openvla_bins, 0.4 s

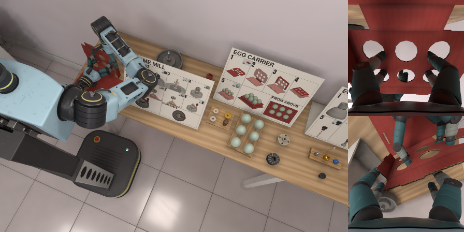R -300 -296 1251, 0 34 94, -59 -76 27, 100, tips 19 -58 131, 19 58 131, -19 58 131, -19 -58 131. L -365 -289 1309, 50 -79 37, -87 -47 16, 73, tips 19 44 131, 19 -45 132, -19 -46 131, -19 46 132. Base. Camera 1235, 0 -33 -95

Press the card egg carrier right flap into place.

118 126 128 128 128 127 228 128 128 128 128 128 128 128 128 128 128 128 128 128 128 128 128 128 128 131 128 128 128 128 128 128 128 128 128 128 128 128 128 128 128
